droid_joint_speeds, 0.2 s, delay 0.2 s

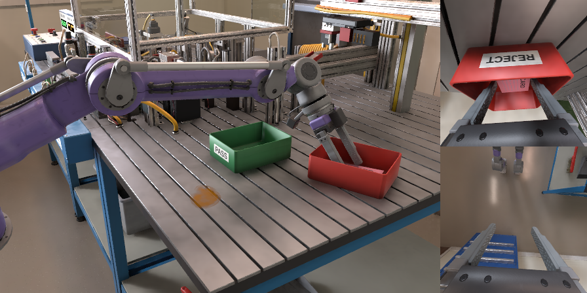R joints -32 32 44 -6 81 32, 445 87 311, 0 0 -100, 0 100 0, 80. L joints 82 66 94 41 70 -63, 171 958 26, 52 25 -81, -43 90 0, 75. Torso joints 197. Camera 727 290 451, -79 46 -41, 51 86 -1

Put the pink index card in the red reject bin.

[0.00, 0.00, 0.00, 0.00, 0.00, 0.00, 0.00, 0.00, 0.00, 0.00, 0.00, 0.00, 0.00, 0.00, 0.000]
